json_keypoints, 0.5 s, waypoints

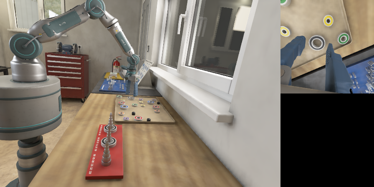R 617 -25 849, -4 9 -100, -41 91 10, 62. Base. Camera 116 -991 1156, 51 81 -27, 86 -51 9
{"arm": {"points": [621.7, -35.4, 968.0, 633.4, -62.0, 844.6, 600.0, 12.2, 852.5]}, "base": [0.0, 0.0, 0.000]}

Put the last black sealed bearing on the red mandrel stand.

{"arm": {"points": [624.8, -37.5, 937.3, 637.0, -63.7, 813.8, 603.6, 10.5, 821.9]}, "base": [0.0, -0.2, 0.000]}
